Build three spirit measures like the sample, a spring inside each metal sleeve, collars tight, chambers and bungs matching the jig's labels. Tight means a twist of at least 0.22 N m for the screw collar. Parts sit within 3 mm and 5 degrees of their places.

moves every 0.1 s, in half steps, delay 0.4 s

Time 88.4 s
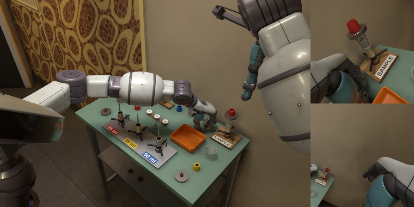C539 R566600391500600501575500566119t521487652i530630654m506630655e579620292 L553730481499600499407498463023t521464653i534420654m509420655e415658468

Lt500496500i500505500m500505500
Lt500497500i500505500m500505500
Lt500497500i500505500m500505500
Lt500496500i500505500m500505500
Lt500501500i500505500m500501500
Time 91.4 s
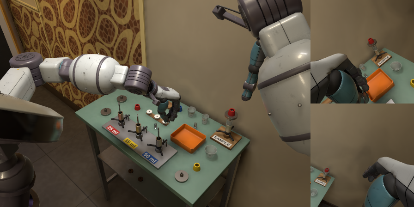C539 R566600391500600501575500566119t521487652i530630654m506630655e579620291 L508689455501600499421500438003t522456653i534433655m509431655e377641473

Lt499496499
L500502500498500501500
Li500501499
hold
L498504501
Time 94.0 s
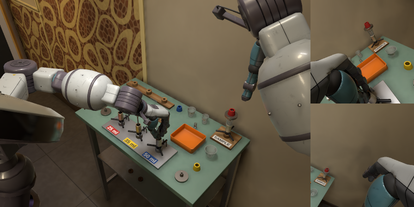C539 R566600391500600501575500566119t521487652i530630654m506630655e579620292 L499708451500600498425499434004t522456653i534433654m510431655e369647471

hold
hold
L500500500t500497499i500501500m500501499
L500502500t500499500i500501500m500501500
L500500500t500501500i500499500m500499500
hold
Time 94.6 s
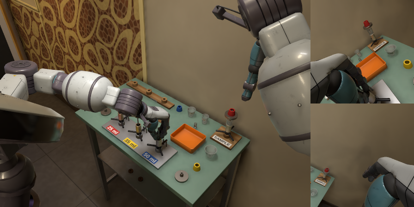C539 R566600391500600501575500566119t521487652i530630654m506630655e579620292 L499710451500600498425499434004t522456653i534433654m510431655e369648471

Lt500501500i500498500m500499500
L500502500t500501500i500498500m500498500
L500500500t500505500i500495500m500495500
L500494500t500508499i500491500m500490499
L500472500t500506500
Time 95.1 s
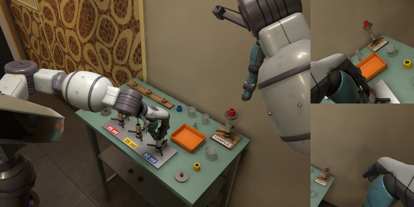C539 R566600391500600501575500566119t521487652i530630654m506630655e579620292 L499710451500600498425499434007t522458653i534432654m510430655e369648471

L500448500t500502500i500494501
L500420500m499499500e504466505
L505406503500496500500e511460507
L525418521500486500500e536470509
L545448538500474500500e563490510
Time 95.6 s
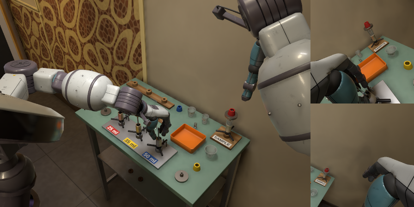C539 R566600391500600500575500566119t521487652i530630654m506630655e579620292 L499707451500600498425499434023t522465653i534422654m510420654e369647471

L559484552500466503500e580502512
L564506556501464502500e584508508
L564524556501464502500e586514504
L563528554503462500500e584518501
L562536553503462500500e586520497
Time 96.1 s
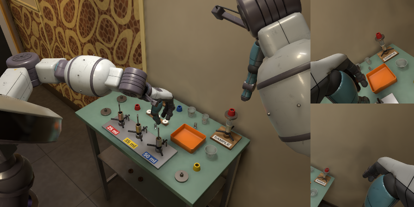C539 R566600390500600501575500566119t521487652i530630654m506630655e579620291 L505689456500600498433499426023t522464653i534421655m509420654e375641473

L563540554503462500500e583522494
L564546556503464500500e585524490
L564552556503464500500e585526487
L563556554503464500500e587528483
L560558554503464500500e586528478
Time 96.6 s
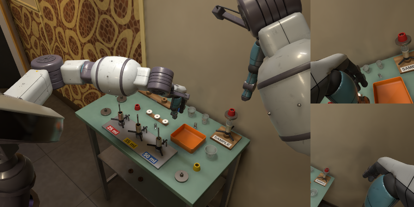C539 R566600391500600500575500566119t521487652i530630654m506630655e579620292 L521695469499600498460498408023t522464653i534421655m509420654e395644474

L554556546503468500500e577526478
L543550537504474499500
L528544524504482499500
L516534516
L506520508502496499500
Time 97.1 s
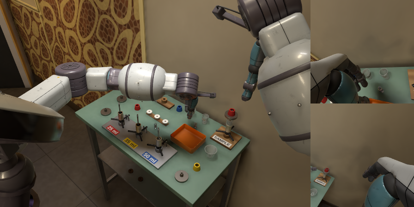C539 R566600391500600500575500566119t521487652i530630654m506630655e579620292 L536708483499600498491498400023t522464653i534421655m509420654e417650470

L501508502
hold
hold
L500502500
hold
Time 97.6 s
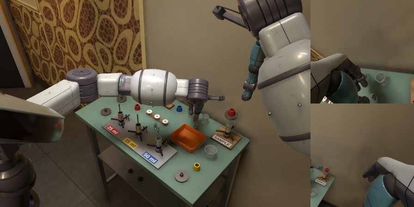C539 R566600391500600500575500566119t521487652i530630654m506630655e579620292 L542716488499600499502499400023t522464653i534421655m509420654e427655466

hold
hold
hold
L508514504
L515528506
L514544504
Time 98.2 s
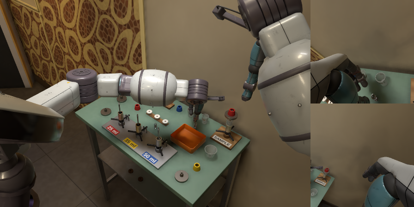C539 R566600391500600501575500566119t521487652i530630654m506630655e579620292 L542717488499600499502499400023t522464653i534421655m509420654e427655466

L510550502500498500500e512516493
L503548500
L503536500
L500524500
L500516500
L498508501
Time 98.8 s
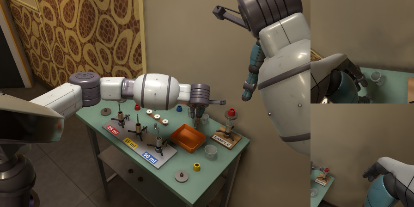C539 R566600391500600501575500566119t521487652i530630654m506630655e580620292 L544724488499600499502499400023t522464653i534421655m509420654e430658464

L500504500
hold
Lt500496500i500505500m500503500
Lt500495500i500506500m500504500
Lt500495500i500507499m500504500
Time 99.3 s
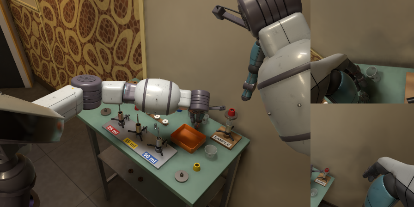C539 R566600391500600501575500566119t521487652i530630654m506630655e580620292 L544730488499600499503499400023t522464653i534421655m509420654e430661463

Lt500495500i500507499m500504500
Lt499496500i500506500m500504500
Lt499496500m500504500
Lt500496500i499505500m500505500
Lt500498500m500505500
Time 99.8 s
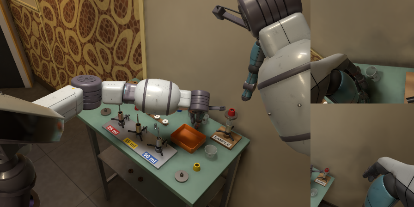C539 R566600391500600501575500566119t521487652i530630654m506630655e580620292 L545730488499600499503499400014t522459653i534426655m509424654e430661463

Lt500497499i499502499m500500499
Lt501493497i499502498m500501498
Lt501492497i500502499m500500499
Li500503499m500503499
Lt500494499i499504499
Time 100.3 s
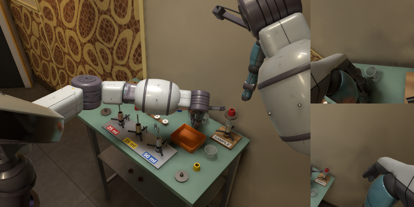C539 R566600391500600501575500566119t521487652i530630654m506630655e580620292 L544730488499600499503499400005t521456654i534433655m509429655e430661463

hold
hold
hold
L500498500
hold
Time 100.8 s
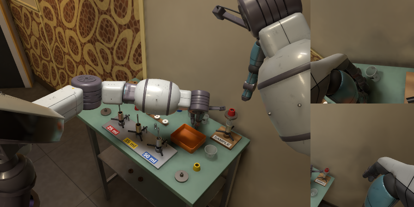C539 R566600391500600501575500566119t521487652i530630654m506630655e580620292 L544730488499600499503499400002t522453653i534433654m509429654e430661463

hold
hold
L493476498500504500500
L483448496500506500500
L461424491500514500500e444462526
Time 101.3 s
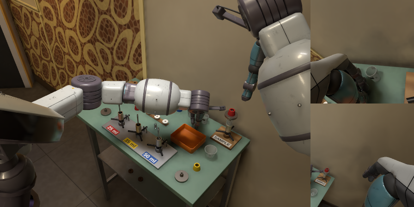C539 R566600391500600501575500566119t521487652i530630654m506630655e580620292 L545730488499600499503499400002t522454653i534433654m509429654e430661463

L439420483500522500500e417456532
L421420480500528500500e396456534
L411430477497532500500e386464529
L408436477497534500500e379466523
L406440477496536501500e376464517
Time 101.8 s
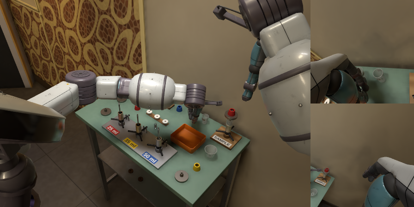C539 R566600391500600501575500566119t521487652i530630654m506630655e580620292 L539720487499600500496500400002t522453653i534433654m509429654e425657466

L403446474497536503500e373464509
L400450473498536501500e369464502
L399450475497538500500t499495498i500503499
L396456474497538500500
L396460474497538500500
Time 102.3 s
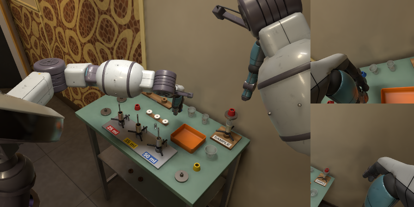C539 R566600391500600501575500566119t521487652i530630654m506630655e579620292 L517702481500600500468500405002t522453653i534433654m509429654e396647473

L399466475497538500500
L410474476496534501500
L425486482496528501500
L447498486497520500500
L466508494498512501500
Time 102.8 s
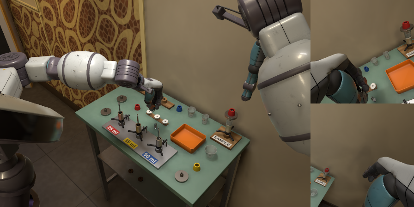C539 R566600391500600501575500566119t521487652i530630654m506630655e579620292 L492691475500600500439500421002t521453653i534434654m509429654e363639471

L485510497498506501500
hold
hold
hold
hold
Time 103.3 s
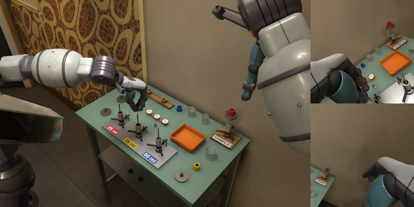C539 R566600391500600501575500566119t521487652i530630654m506630655e579620292 L477689471500600499425499434002t521453653i534434654m509429654e342635464

L499510498
L500524500
L500546500
L501562502e503508500
L500566500
L500556500
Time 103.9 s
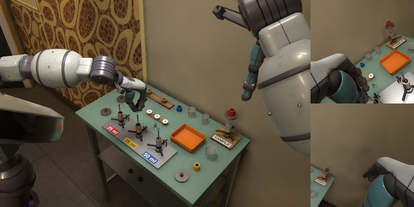C539 R566600391500600501575500566119t521487652i530630654m506630655e579620292 L477690471500600499425499434002t521453653i534434654m509429654e341635464

L500542500
L500526500
L500512500
hold
hold
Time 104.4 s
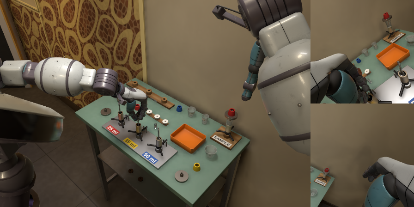C539 R566600391500600501575500566119t521487652i530630654m506630655e579620292 L477703471499600498425498434002t521453653i534434654m509429654e342637464

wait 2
L500502500
L500506500
L500510500
L500512500
L500512500
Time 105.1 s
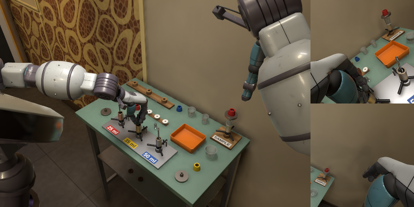C539 R566600391500600501575500566119t521487652i530630654m506630655e579620291 L477707471500600498425499434002t521453653i534434654m509429654e342638464

L500514500t499495499i499501500m500504499
L500512500
L500508500
hold
hold
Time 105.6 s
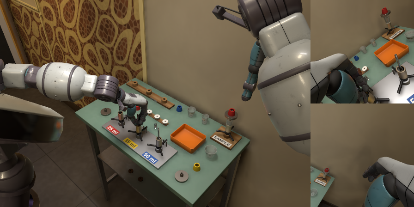C539 R566600391500600501575500566119t521487652i530630654m506630655e579620291 L477709471500600498425499434002t521453653i534434654m509429654e342639464

hold
L500502500t499497499m500502499
Lt500499500i500501500m500501500
Lt500501500i500499500m500499500
L500500500
Lt500501500i500498500m500498500
Lt500501500i500498500m500498500
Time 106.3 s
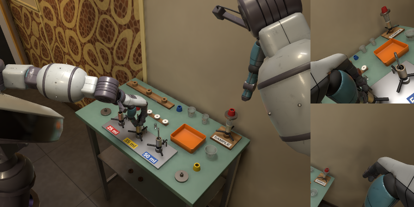C539 R566600391500600501575500566119t521487652i530630654m506630655e579620291 L477711471500600498425499434002t521454653i534433655m509429655e342640464

Lt500505500i500495500m500494500
L500494500t500508500i500489499m500490500
L500474500i500489500m500491500
L500450500i500493500m500496500
L501424502500498500500m500501500
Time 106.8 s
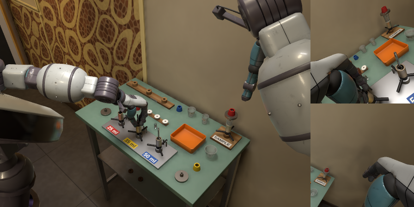C539 R566600391500600501575500566119t521487652i530630654m506630655e579620291 L477711471500600498425499434006t521456653i534431655m509427654e342640464

L505410506500494500500
L518416519500486500500e526484512
L530440530498476501500e543488521
L537478539498468501500
L540512542501466502500
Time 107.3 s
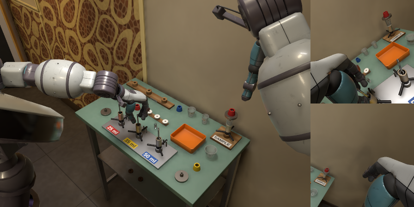C539 R566600391500600501575500566119t521487652i530630654m506630655e579620292 L477702471500600499425499434024t521463653i534420655m509418654e341638464

L540540542501464502500
L539558541501464502500
L536576538501466502500
L534586534503470500500
L526584525503478500500e546532506
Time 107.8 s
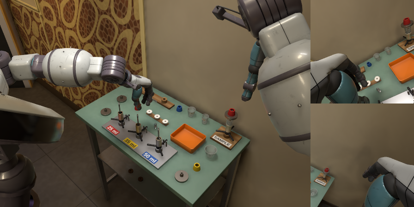C539 R566600391500600500575500566119t521487652i530630654m506630655e580620292 L483690478500600498438498421023t521463653i534420655m509420654e352637468

L517574517503486500500e531524503
L508554509503492500500
L503542503
L501520502
hold
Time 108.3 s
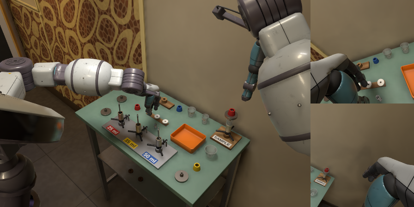C539 R566600391500600500575500566119t521487652i530630654m506630655e579620292 L492709488499600498464498407023t521463653i534420655m509420654e367645471

hold
hold
L506512498
L512526495499500498500
L512542495
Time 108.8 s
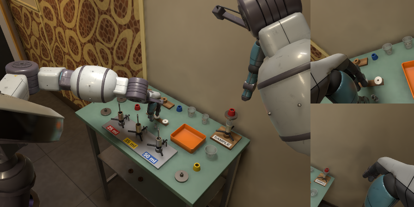C539 R566600391500600501575500566119t521487652i530630654m506630655e579620292 L494717489499600499468499405023t521463653i534420655m509420654e370648471

L509546498
L503544497
L502534499
L500524500
L500514500
L500508500
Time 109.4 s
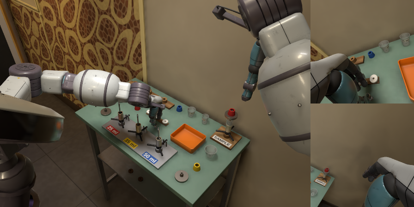C539 R566600391500600501575500566119t521487652i530630654m506630655e579620292 L496724488500600498468498405023t521463653i534420655m509420654e372651471

L500504500
Le501494502
Lt500497500i500502500m500501500
Lt500494500i500505500m500505500
hold
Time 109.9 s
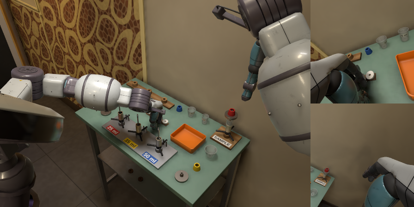C539 R566600391500600501575500566119t521487652i530630654m506630655e579620292 L496730488500600498468498405023t521463653i534420655m509420654e372654470

Lt500495500i500505500m500505500
Lt500495500i500505500m500505500
Lt500495500i500505500m500505500
Lt500495500i500505500m500505500
Lt500499500i500506500m500505500
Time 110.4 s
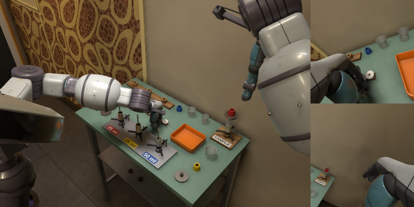C539 R566600391500600501575500566119t521487652i530630654m506630655e579620292 L496730488500600498468498405015t521459653i534424655m509424654e373653471

Lt500497498i499501499m500501499
Lt501493497i499502498m500501498
Lt501491497
hold
Lt501494498m500502499
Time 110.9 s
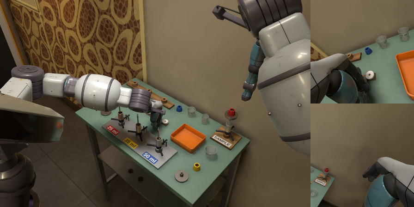C539 R566600391500600501575500566119t521487652i530630654m506630655e579620292 L496730488500600498468498405005t521455654i534430655m509430655e373653471

Lt500495499i499503499m500503499
hold
hold
L492476499500502500500
L480448501500506500500
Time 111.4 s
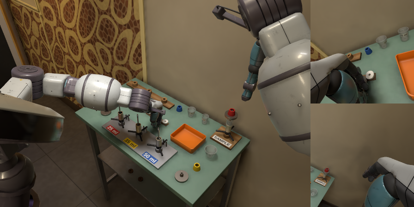C539 R566600391500600501575500566119t521487652i530630654m506630655e579620292 L496730488500600498468498405003t522453653i534430654m509429654e373653471

L461422506502514499500
L443414506500520500500
L430410509500524500500e406444484
L425412507498526501500e404442478
L421418508498528501500
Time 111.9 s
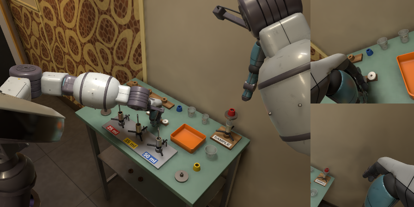C539 R566600391500600500575500566119t521487652i530630654m506630655e579620292 L494725488500600499466499406004t521453653i534430654m509429654e370651471

L420420509497528500500
L415424510497530500500
L414428509497530500500
L420444509499528498500
L431464508499526498500
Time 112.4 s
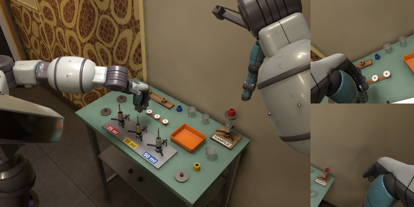C539 R566600391500600501575500566119t521487652i530630654m506630655e579620292 L478704490500600499447499415004t521453653i534430654m509429654e348639466

L451492507498518501500
L473510504498510501500
L490514503
L497506503
hold
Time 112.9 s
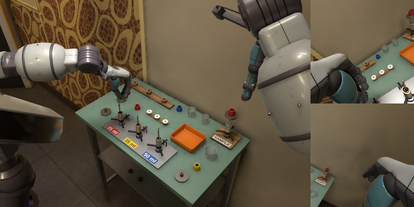C539 R566600391500600501575500566119t521487652i530630654m506630655e579620292 L458688492500600499428500430004t521453653i534430654m509429654e325630455

hold
L499508498
L497522497
L499546498
L500564500
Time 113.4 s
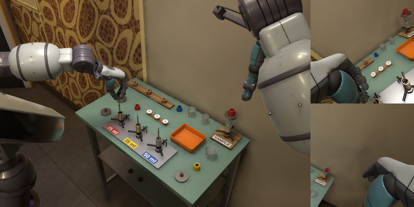C539 R566600391500600500575500566119t521487652i530630654m506630655e580620292 L454689493500600499425499434004t521453653i534430654m509429654e321629452

L500568500
L500558500
L500540500
L499526498
hold
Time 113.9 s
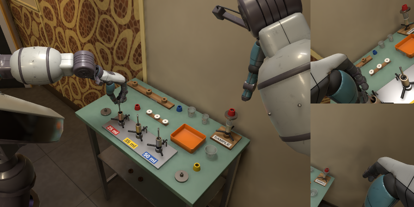C539 R566600391500600501575500566119t521487652i530630654m506630655e579620292 L454697493500600499425499434004t521453653i534430654m509429654e322630453

L500504500
hold
L500502500500502500500
hold
hold
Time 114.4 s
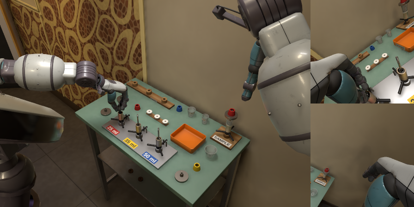C539 R566600391500600501575500566119t521487652i530630654m506630655e579620292 L454707492500600498425499434004t521453653i534430654m509429654e322631453

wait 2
L500502500
L500506500
L500510500
L500512500
L500512500
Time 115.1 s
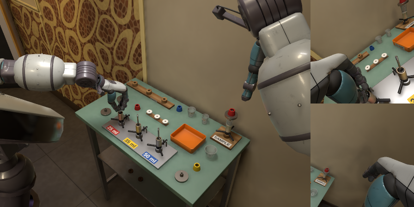C539 R566600391500600501575500566119t521487652i530630654m506630655e579620292 L454707493500600499425499434004t521453653i534430654m509429654e322631453

L500512500
L500512500
hold
hold
hold
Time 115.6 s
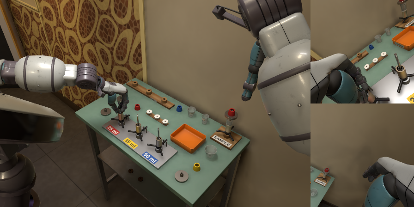C539 R566600391500600501575500566119t521487652i530630654m506630655e579620292 L454710492500600498425499434004t521453653i534430654m509429654e323632453

L500500500t501497499i500501500m500502500
L500502500t500499500i500501500m500501500
Lt500501500i500499500m500499500
L500500500
Lt500501500i500498500m500498500
L500500500t500501500m500498500
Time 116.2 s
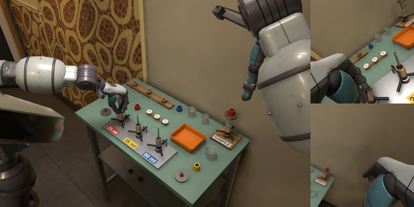C539 R566600391500600501575500566119t521487652i530630654m506630655e579620292 L454711492500600499425499434004t521453653i534430654m509429654e323632453

Lt500505500i500495500m500495500
L500494500t500509500i500492500m500492500
L500470500i500494500m500494500
L501444502m500497500
L507414505
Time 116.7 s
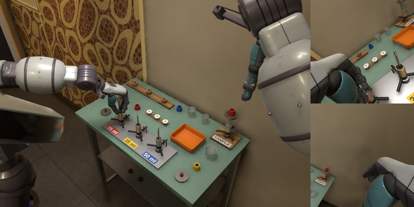C539 R566600391500600501575500566119t521487652i530630654m506630655e579620292 L454711492500600499425499434008t521455653i534428655m509427654e323632453

L516400510i500499500
L537408526
L560438544t500501500i500499500m500499500e555506538
L576486557t500505500i500495500m500495500e578512547
L582528562t500502500i500499500m500498500
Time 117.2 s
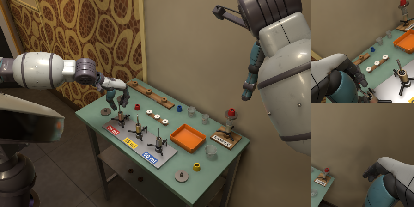C539 R566600391500600500575500566119t521487652i530630654m506630655e579620292 L454701493500600499425499434023t521464653i534421654m509420654e322631453

L577564556t500504500i500496500m500496500
L569580549t500504500i500496500m500496500
L561588546
L554592541
L542586532e552528516
